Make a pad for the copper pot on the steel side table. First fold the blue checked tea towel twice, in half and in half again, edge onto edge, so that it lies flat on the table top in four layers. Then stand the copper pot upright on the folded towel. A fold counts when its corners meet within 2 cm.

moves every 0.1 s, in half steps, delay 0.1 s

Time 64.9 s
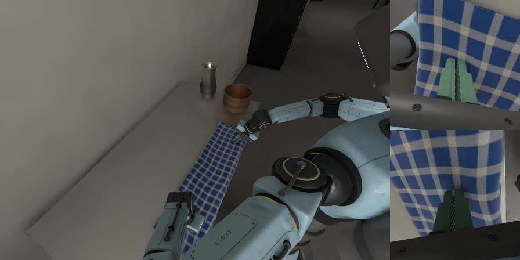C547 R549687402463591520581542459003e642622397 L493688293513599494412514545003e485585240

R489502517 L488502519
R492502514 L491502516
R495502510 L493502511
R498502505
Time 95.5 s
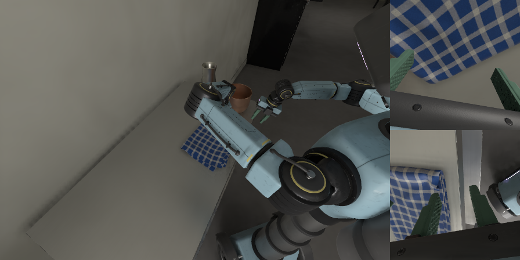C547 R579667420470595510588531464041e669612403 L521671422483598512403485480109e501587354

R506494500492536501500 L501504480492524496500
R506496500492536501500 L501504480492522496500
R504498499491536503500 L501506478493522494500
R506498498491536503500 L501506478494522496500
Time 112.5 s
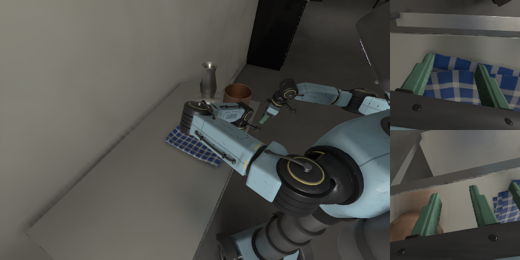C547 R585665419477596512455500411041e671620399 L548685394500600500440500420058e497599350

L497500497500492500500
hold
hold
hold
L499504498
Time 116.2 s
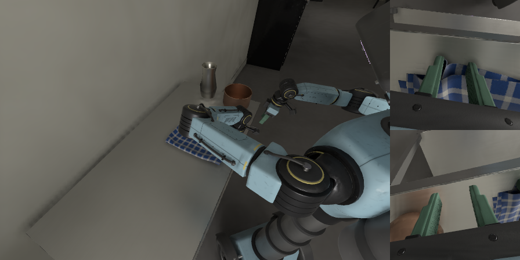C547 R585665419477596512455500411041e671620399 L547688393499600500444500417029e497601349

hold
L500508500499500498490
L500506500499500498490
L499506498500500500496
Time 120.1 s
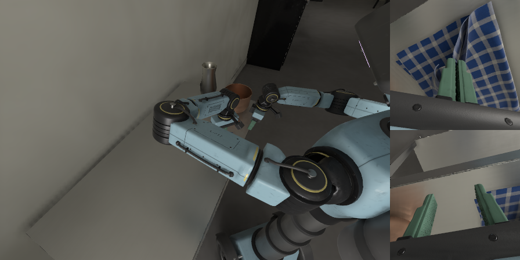C547 R569671414485599507455500411055e651621399 L526660385500600500407500465002e480585330

R471514490498500494500 L472486493498518501500
R470514488496500495500 L472486493498518501500
R467514485496500495500 L469486492500520500500
R464514483497500492500 L468486488500520500500e488488473
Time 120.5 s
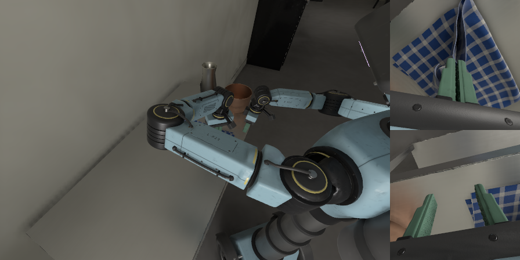C547 R563674411489599505455499411055e642621397 L520657383500600499402499478002e477584325

R461514482497500492500 L466486489500520500500
R460516483497500492505 L468486488500520500500
R460516485497500492500 L469486490500518500500
R462516484497500492500 L469488492500518500500
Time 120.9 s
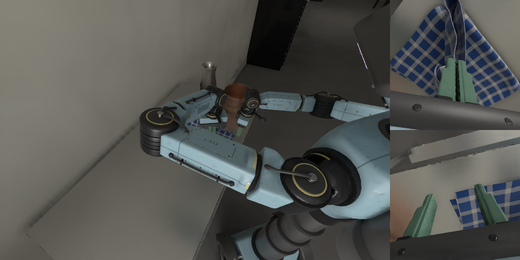C547 R554678407496600502455500411055e630621392 L513654381500600499400500493002e475582319

R465516487496500495500 L474492493500516500500
R469514490497500497503 L480494492500512500500
R478510491499500496500 L485496495500508500500
R487506494 L490498497500506500500
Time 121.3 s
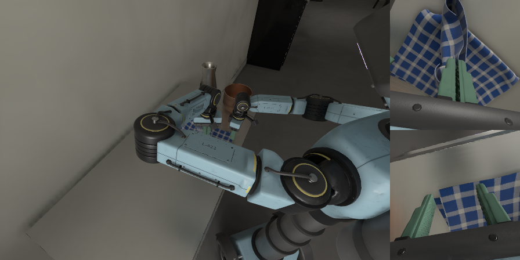C547 R547681405499600500455499411058e620620387 L508653379500600500400500502002e473582315

R495502498 L496500500
R498500501500500500500
R500500500
hold
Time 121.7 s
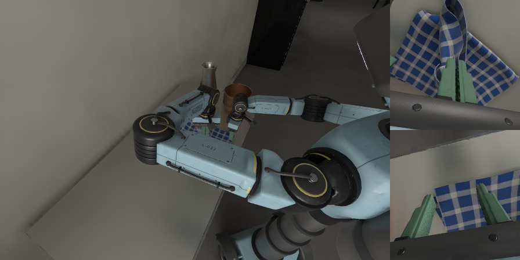C547 R547681404500600500455500411058e619619387 L508653379500600499400500504002e473582315

R500502500
R500506500
R499510496
R499510496
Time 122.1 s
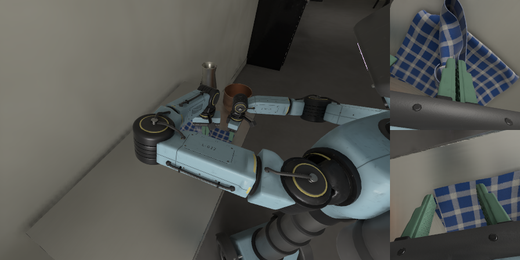C547 R547682404500600500455500411058e619620386 L508653379500600499400500504002e473582315

R499510496
R499510498
R499510498
R499510498
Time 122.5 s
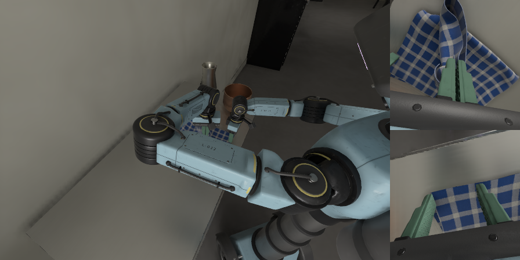C547 R546684404500600500455500411058e619621386 L508653379500600499400500504002e473582315

R500510500
R500510500502500499500
R500510500
hold
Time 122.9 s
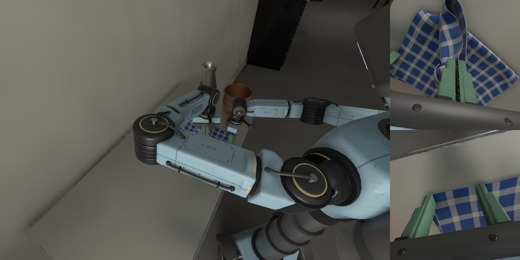C547 R546686403500600501455501411058e618622385 L508653379500600499400500504002e473582315

R500502500
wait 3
R500504500
R500506500
R500506500
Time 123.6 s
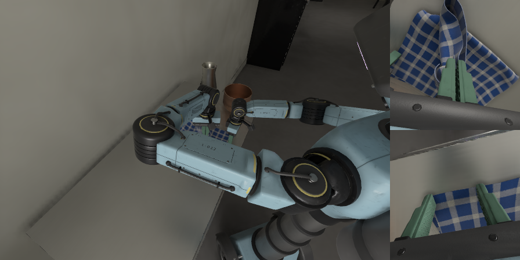C547 R546687403500600501455501411058e618622385 L508653379500600499400500504002e473582315

R500506500
R500506500
R500506500
R500508500
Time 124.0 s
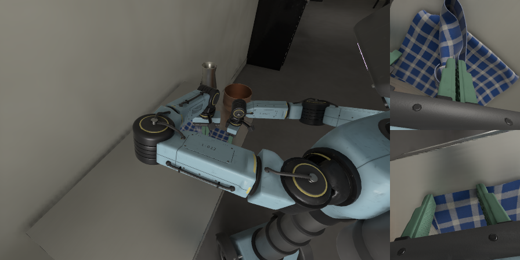C547 R546688403500600501455500411058e618622384 L508653379500600500400500504002e473582315

hold
hold
R502506499
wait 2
R502506499499500498491
hold
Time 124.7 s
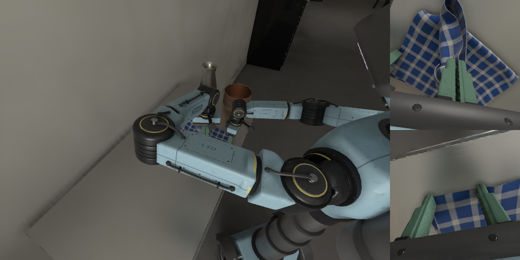C547 R546688403500600501455500411058e618622384 L508653379500600499400500504002e473582315

hold
hold
R503508501500502500490
hold
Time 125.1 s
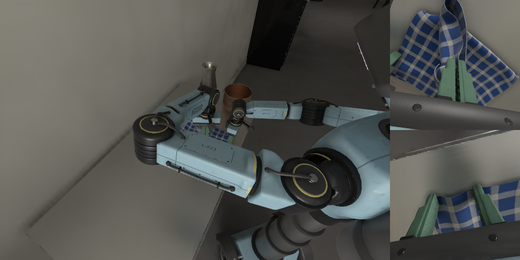C547 R546688403500600500455500411043e618622384 L508653379500600500400500504002e473582315

R503506501
R503506501499500498500
R503506501499500498490
hold
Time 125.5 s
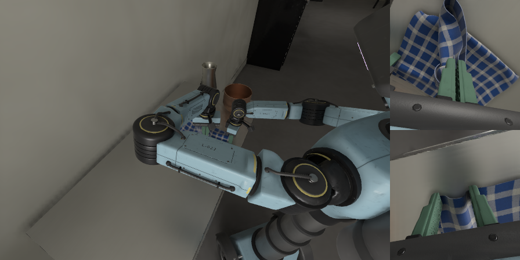C547 R546688403500600500454500411030e618622384 L508653379500600500400500504002e473582315

hold
hold
R502508499499500498490
R502508499499500498490
R503506501500500500496
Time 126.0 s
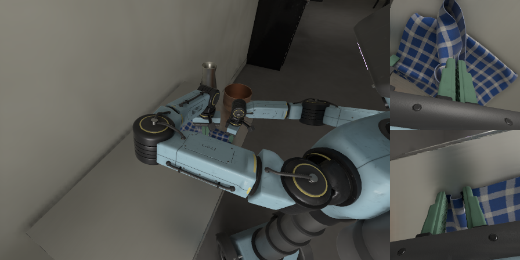C547 R546688403500600500454500411020e618622384 L508653379500600500400500504002e473582315

hold
hold
hold
R503508501499500498492
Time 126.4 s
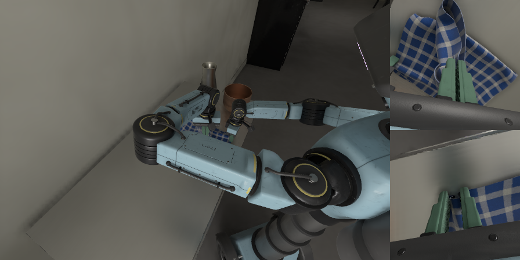C547 R546688403499600500455500411016e618622384 L508653379500600500400500504002e473582315

R503508501499500498492
R503506501499500498494
R503506501499500498494
R503506501500500500494
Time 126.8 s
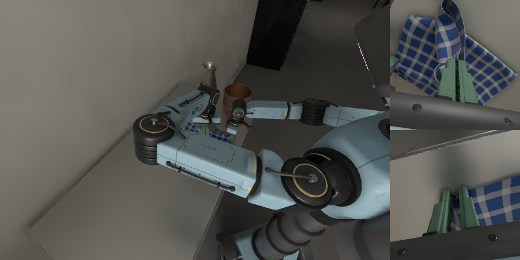C547 R546688403500600500455500411012e618622384 L508653379500600500400500504002e473582315

hold
hold
hold
hold
R503502501 L498496501500502500500
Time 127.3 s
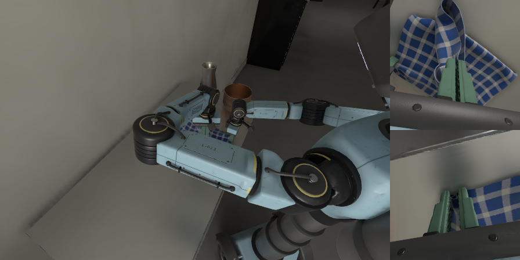C547 R546688403499600500455500411012e618622384 L508653379500600500400500504002e473582315

R501496504501500497500 L497492497500504500500
R501484504 L498488494500506500500
R500474500499500498500 L497482492500506500500
R500470500499498498500 L497480491500508500500
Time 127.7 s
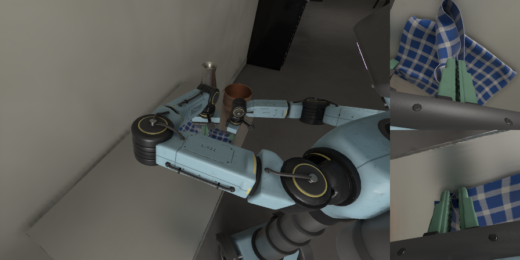C547 R546685404501600500455501411012e618621385 L507650378500600500400500507002e473581313

R500470500 L496482489500508500500
R501466502500496500500 L495484487500508500500
R501464504500494500500 L495482487500510500500
R501466504500494500500 L495480487500510500500
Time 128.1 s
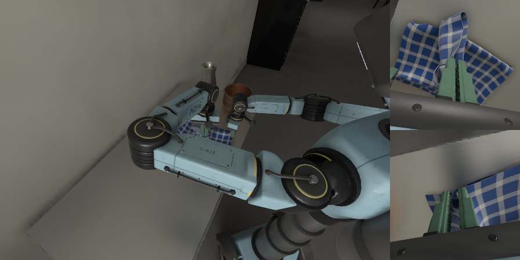C547 R546678404501600501458501409012e619617387 L506646375500600500401500514002e472581310

R500466504500492500500 L495482487500508500500
R500466504501490502500 L495484487500508500500
R498464505501490502500 L496482489500510500500
R498464507503488503500 L496482489500510500500
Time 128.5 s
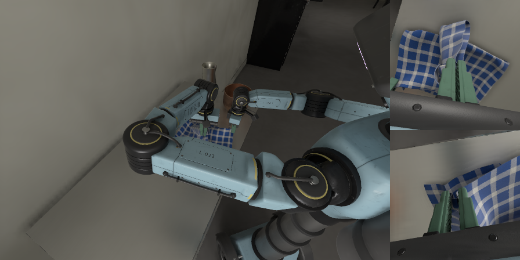C547 R546670405500600501464501407012e620614389 L505642373500600500402500520002e471580307

R498466507503484503500 L493482488500510500500
R498466507503484503500 L494484485500510500500
R499466509501482504500 L496484484500510500500
R497466510502482506500 L495484487500510500500
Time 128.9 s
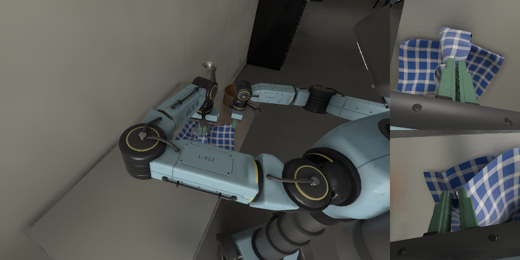C547 R546663407497600503476502403012e621610392 L504639369500600500404500528002e470580303

R495466510504482505500 L494484489500510500500
R496476508503486503500 L497488491
R498484505501490502500 L497492492500504500500
R499492503501494502500
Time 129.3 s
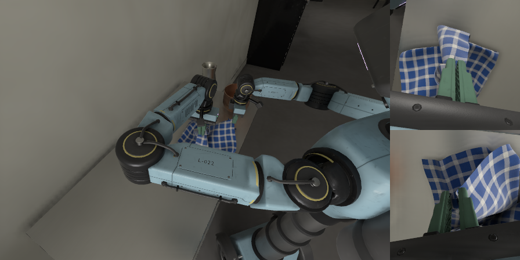C547 R545657408494600504486503401012e622607393 L503636367500600500405500532002e470579300

R501498502
hold
hold
hold
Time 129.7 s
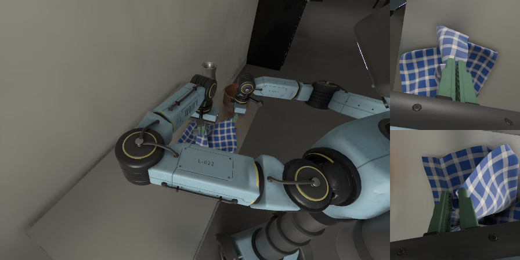C547 R545657409493600505487504401012e622607393 L503636367500600500406500533002e470579300

hold
hold
R502502499
hold
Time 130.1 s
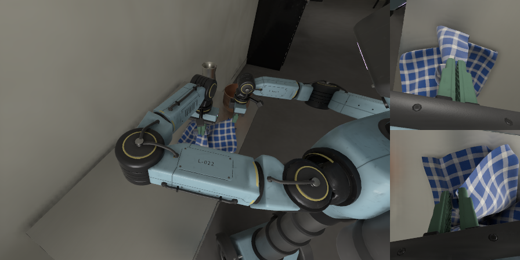C547 R545657409493600505487504401012e623607393 L503636367500600500406500533002e470579300

hold
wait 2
R498496501500498500500 L499498496
R499490503501496502500 L498494494500502500500
R500482504503492501500 L494488489501504502500
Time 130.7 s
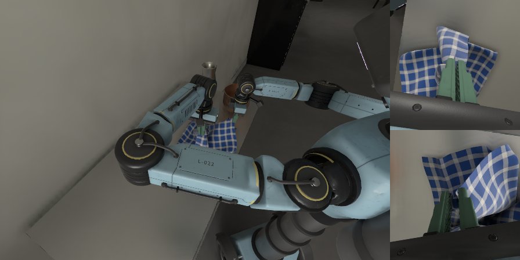C547 R545656409493600505488504401012e623607394 L503635367500600500406500533002e470579300

R500474506503488501500 L492482484
R496466508503484503500 L488478479501504502500
R495462510503482503500 L486474473
R496456512505480502500 L486470467501506502500
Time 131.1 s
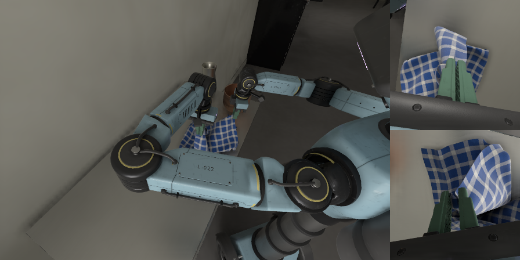C547 R545649411490599506499506400012e623603395 L500631362498600501407498536002e469580294

R499450513506476504500 L483468466501506502500
R499448515506474504500 L480468463501506502500
R500448517506476504500 L480466463501506502500
R497448516506476504500 L479466461503506503500
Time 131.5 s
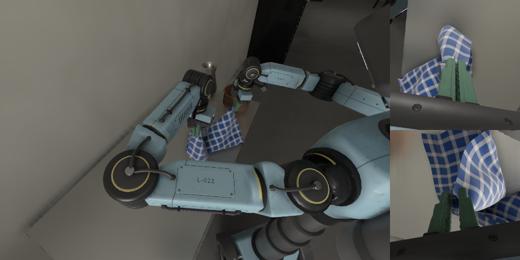C547 R544638414486599508517511402012e624597396 L496624355497600502408496540002e469581285

R497448514506476504500 L479468461503506503500
R499448515507476502500 L478468459501506502500
R501448515507476502500e503478501 L480468456501506502500
R500452513506478504500 L480468456503504501500
